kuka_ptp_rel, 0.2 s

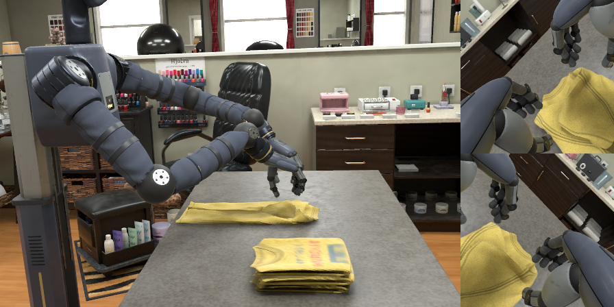R joints 40 12 -46 86 18 -67 33, 620 -12 100, 8 9 -99, 96 26 10, 40, tips 15 19 124, 21 74 125, 4 75 125, -13 75 121, -28 76 110. L joints 63 38 -80 86 52 -42 31, 628 117 99, 5 -11 -99, -89 45 -9, 40, tips 15 -19 124, 21 -74 125, 4 -75 125, -12 -75 122, -28 -77 109. Torso joints 755. Base. Camera 510 -1404 543, -3 97 -23, 100 3 -4

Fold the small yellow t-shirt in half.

R: PTP_REL {A1 -0.06, A2 -0.42, A3 0.03, A4 -0.33, A5 -0.77, A6 0.12, A7 0.70}
R: GRIP(40.3)
L: PTP_REL {A1 0.11, A2 -0.58, A3 -0.26, A4 -0.98, A5 -0.44, A6 0.18, A7 1.08}
L: GRIP(40.6)
